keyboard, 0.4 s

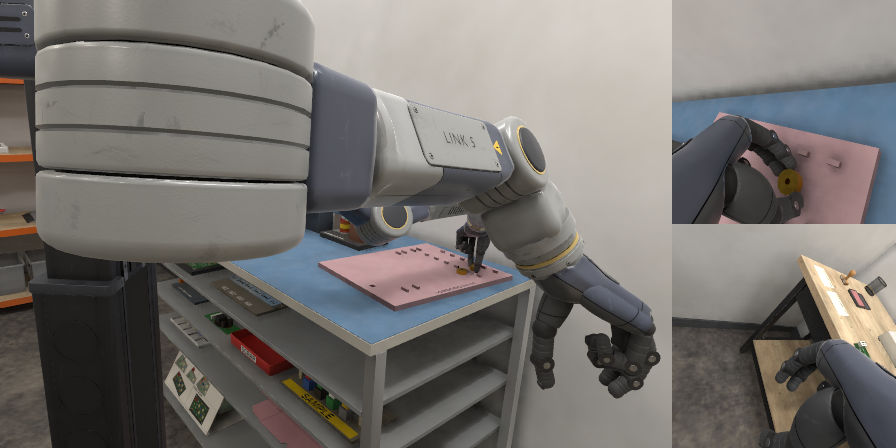R 253 253 411, 1 100 0, 100 -1 -3, 49, tips 15 14 125, 24 79 126, 6 78 125, -10 40 66, -21 40 60. L 386 400 1169, 0 100 0, -13 0 -99, 24, tips 15 -27 124, 24 -65 126, 6 -66 126, -10 -40 66, -21 -39 59. Base. Camera 428, 1 25 97, 100 -4 0

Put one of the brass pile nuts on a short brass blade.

L> x18 thumb 0 -2 -1 index -1 2 -1 middle 0 2 -1
